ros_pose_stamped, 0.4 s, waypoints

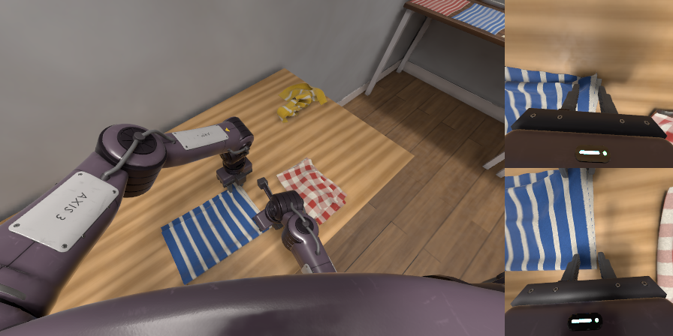R 392 -73 858, 21 19 -96, 51 -86 -6, 34. L 527 14 852, -2 3 -100, 50 -87 -4, 36. Base. Head -6 57. Camera 125 -8 1593, 54 -5 -84, -10 -100 0
right_pose: {position: {x: 0.3923, y: -0.0734, z: 0.8582}, orientation: {x: -0.956, y: -0.257, z: -0.128, w: 0.066}}
right_gripper: {position: 0.0343}
left_pose: {position: {x: 0.5269, y: 0.0135, z: 0.8517}, orientation: {x: -0.966, y: -0.259, z: 0.005, w: 0.019}}
left_gripper: {position: 0.0358}
base: {forward: 0.0000, left: 0.0000, turn_left: 0.000}
head: {pan: -0.099, tilt: 0.999}

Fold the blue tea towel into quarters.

right_pose: {position: {x: 0.3892, y: -0.0755, z: 0.8420}, orientation: {x: -0.956, y: -0.258, z: -0.128, w: 0.059}}
right_gripper: {position: 0.0348}
left_pose: {position: {x: 0.5289, y: 0.0091, z: 0.8387}, orientation: {x: -0.965, y: -0.263, z: 0.007, w: 0.023}}
left_gripper: {position: 0.0438}
base: {forward: 0.0000, left: -0.0002, turn_left: 0.000}
